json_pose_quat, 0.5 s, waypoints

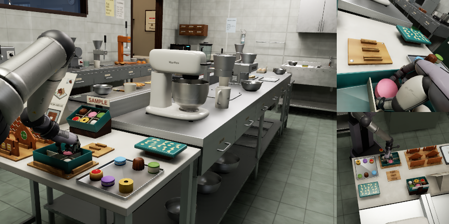R 569 -157 32, 38 10 -92, 26 -97 0, 24, tips 13 13 105, 12 62 105, 5 37 56, -8 35 50. Base. Camera -407 -485 441, 97 -2 -25, -1 -100 4
{"arm": {"position": [0.569, -0.157, 0.032], "rotation": [0.026, -0.972, -0.127, -0.197], "gripper": 0.024, "thumb": [0.013, 0.013, 0.105], "index": [0.012, 0.062, 0.105], "middle": [0.005, 0.037, 0.056], "ring": [-0.008, 0.035, 0.050]}, "base": [0.000, 0.000, 0.000]}

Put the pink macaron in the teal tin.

{"arm": {"gripper": 0.028, "thumb": [0.013, 0.011, 0.105], "index": [0.012, 0.066, 0.105], "middle": [0.005, 0.038, 0.057], "ring": [-0.008, 0.035, 0.051]}}
